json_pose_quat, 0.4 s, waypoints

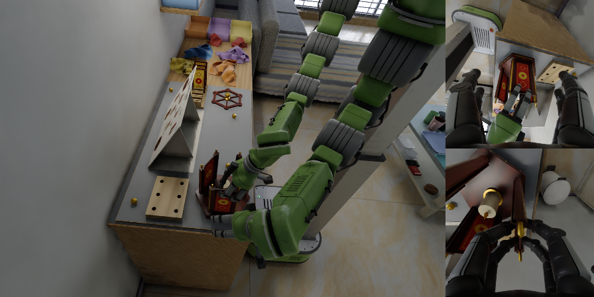R 423 313 981, 40 0 -92, 2 100 1, 2, tips 19 -8 146, 18 10 146, -18 9 147, -18 -9 146. L 383 436 1028, 11 -48 -87, 97 23 0, 126, tips 18 74 147, 18 -74 147, -18 -74 147, -18 74 147. Base. Camera 475 736 1645, -4 -68 -74, -100 -3 8
{"right": {"position": [0.423, 0.313, 0.981], "rotation": [0.202, 0.011, 0.979, 0.005], "gripper": 0.002, "thumb": [0.019, -0.008, 0.146], "index": [0.018, 0.010, 0.146], "middle": [-0.018, 0.009, 0.147], "ring": [-0.018, -0.009, 0.146]}, "left": {"position": [0.383, 0.436, 1.028], "rotation": [0.201, 0.599, 0.759, -0.161], "gripper": 0.126, "thumb": [0.018, 0.074, 0.147], "index": [0.018, -0.074, 0.147], "middle": [-0.018, -0.074, 0.147], "ring": [-0.018, 0.074, 0.147]}, "base": [0.000, 0.000, 0.000]}

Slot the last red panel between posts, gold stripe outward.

{"right": {"gripper": 0.008, "thumb": [0.019, -0.012, 0.146], "index": [0.018, 0.013, 0.146], "middle": [-0.018, 0.014, 0.147], "ring": [-0.018, -0.013, 0.146]}}
